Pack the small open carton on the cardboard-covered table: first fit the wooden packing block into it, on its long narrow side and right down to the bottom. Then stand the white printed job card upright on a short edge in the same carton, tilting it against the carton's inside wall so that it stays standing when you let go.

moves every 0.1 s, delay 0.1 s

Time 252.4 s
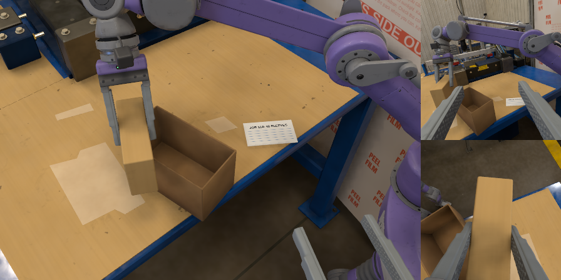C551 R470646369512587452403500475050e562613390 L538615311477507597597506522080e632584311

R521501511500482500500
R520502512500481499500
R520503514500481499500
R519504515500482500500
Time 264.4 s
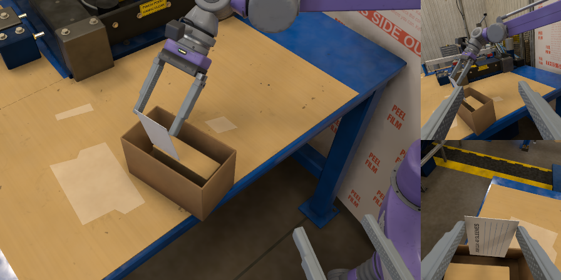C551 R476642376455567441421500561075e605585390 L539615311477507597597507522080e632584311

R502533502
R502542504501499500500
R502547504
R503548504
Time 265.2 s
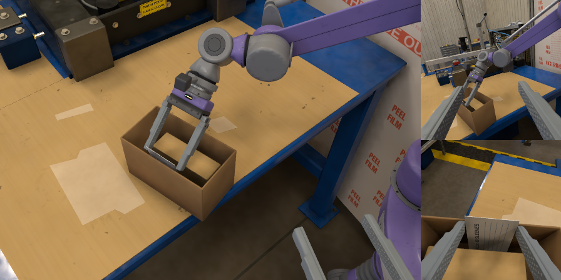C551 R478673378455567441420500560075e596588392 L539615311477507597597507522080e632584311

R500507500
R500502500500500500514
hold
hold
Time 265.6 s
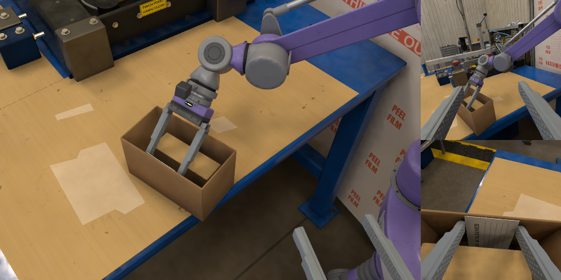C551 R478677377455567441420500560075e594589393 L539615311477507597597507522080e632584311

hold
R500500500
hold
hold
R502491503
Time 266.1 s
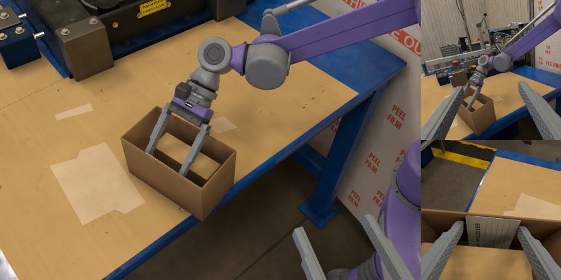C551 R478677377455567441420500560080e594589392 L539615311477507597597507522080e632584311

R505481506
R512470508
R519464510
R528461510
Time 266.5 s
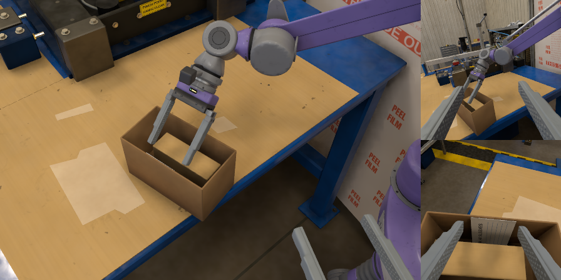C551 R481668380455568441420500560080e599587392 L538615311477507597597506522080e632584311

R534463510
R529472507
R519482505
R509491502
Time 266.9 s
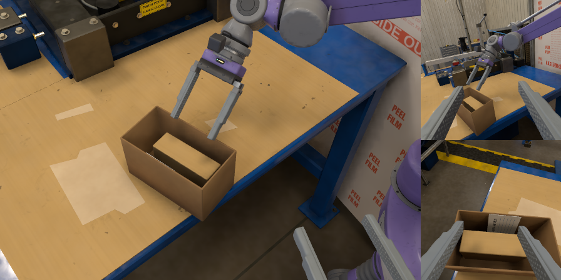C551 R494654384455568441420499560080e614583388 L539615311477507597597507522080e632584311

hold
hold
hold
R500500500
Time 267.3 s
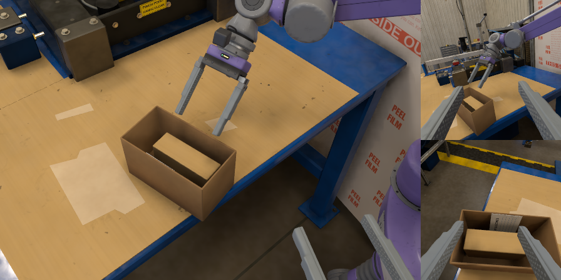C551 R495652384455567441420500560080e617583387 L539615311477507597597506522080e632584311

hold
hold
hold
hold
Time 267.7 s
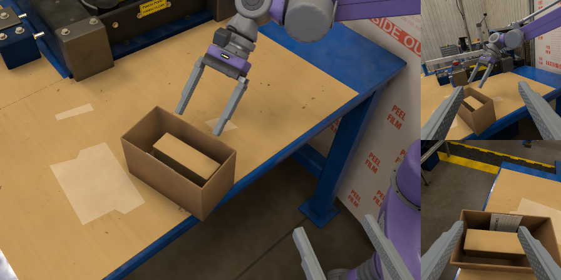C551 R495652384455567441420500560080e617583387 L539615311477507597597506522080e632584311

hold
hold
hold
hold
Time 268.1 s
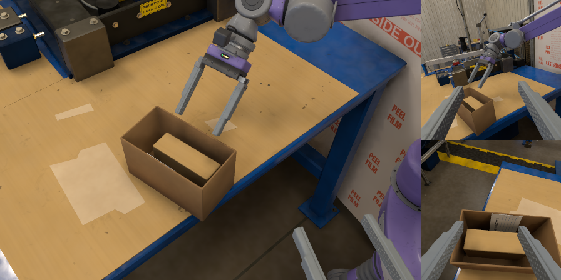C551 R495652384455567441420500560080e617583387 L539615311477507597597506522080e632584311

done
